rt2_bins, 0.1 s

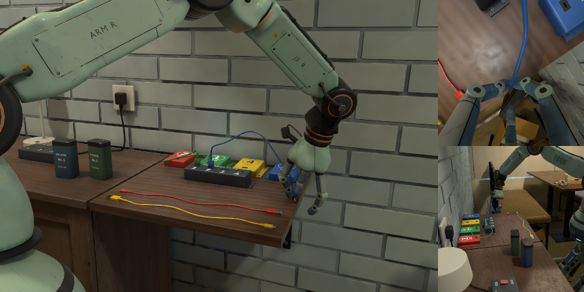R 434 -398 822, 23 25 -94, 32 -93 -17, 37, tips 0 -10 147, 10 5 148, -50 29 147. Base. Camera -418 -411 1159, 94 22 -26, 23 -97 1

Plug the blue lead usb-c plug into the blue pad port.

0 128 128 128 128 128 128 196 128 128 128 128 128 128 128 128 128 128 128 128
